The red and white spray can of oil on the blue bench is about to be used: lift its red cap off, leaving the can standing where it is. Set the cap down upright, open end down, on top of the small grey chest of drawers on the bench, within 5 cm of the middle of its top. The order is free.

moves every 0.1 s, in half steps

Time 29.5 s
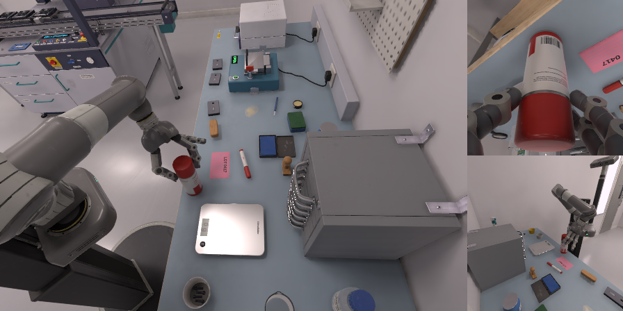C554 R443660353534588468568500573058t500460676i530625657m500541681r470537681e413567282

hold
R500502500498500499500
R500502500498500496500
R500504500499502494500
R500504500500502493500
R498504499498500492500
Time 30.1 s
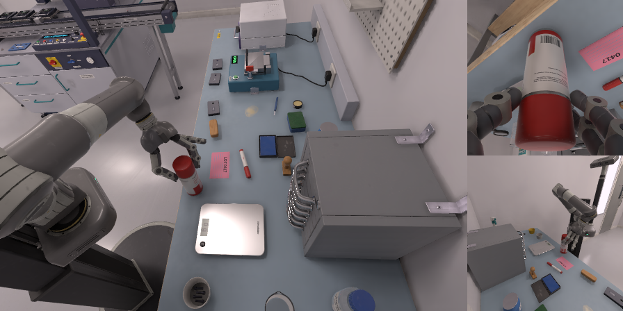C554 R442660353538587467569498573058t500460675i530625657m500541681r470538682e413566284

R500504500498500492500t500499501
R500504500498502492500
R500506500499502490500
R498506499499500490500t500504499
R498504499498500492500t500510498
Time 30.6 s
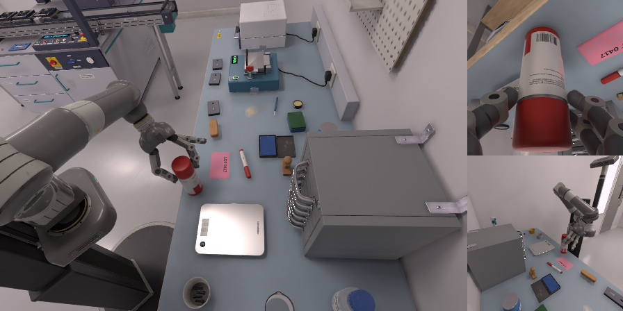C554 R442661354544583465569494572059t500455677i530625657m500538681r470534681e412564287

R498504499499502494500t500514497m499495500r501492498
hold
R500502500499500497500
R501502498t500505500
Rt500508499
